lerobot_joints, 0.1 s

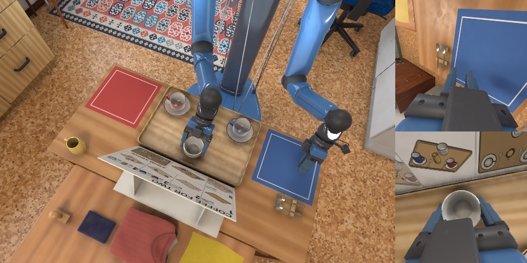R joints -28 18 95 -16 -81 26, 611 -6 39, 57 -1 -82, -1 -100 1, 78. L joints 29 12 115 14 -100 -113, 529 401 88, 50 -1 -87, -87 0 -50, 24. Torso joints 555. Base. Camera 937 87 926, -41 -11 -91, -40 91 7
{"right_j1.pos": -27.7, "right_j2.pos": 17.9, "right_j3.pos": 94.6, "right_j4.pos": -16.1, "right_j5.pos": -81.1, "right_j6.pos": 25.9, "right_grip.pos": 83, "left_j1.pos": 28.8, "left_j2.pos": 11.7, "left_j3.pos": 115.2, "left_j4.pos": 14.4, "left_j5.pos": -100.0, "left_j6.pos": -113.2, "left_grip.pos": 25, "t1.pos": 554.9, "forward.pos": 0.0, "left.pos": 0.0, "turn_left.pos": 0.0}

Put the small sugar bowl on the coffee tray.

{"right_j1.pos": -27.6, "right_j2.pos": 17.7, "right_j3.pos": 94.6, "right_j4.pos": -15.8, "right_j5.pos": -81.0, "right_j6.pos": 25.9, "right_grip.pos": 98, "left_j1.pos": 28.8, "left_j2.pos": 11.7, "left_j3.pos": 115.2, "left_j4.pos": 14.4, "left_j5.pos": -100.0, "left_j6.pos": -113.2, "left_grip.pos": 25, "t1.pos": 555.0, "forward.pos": 0.0, "left.pos": 0.0, "turn_left.pos": 0.0}
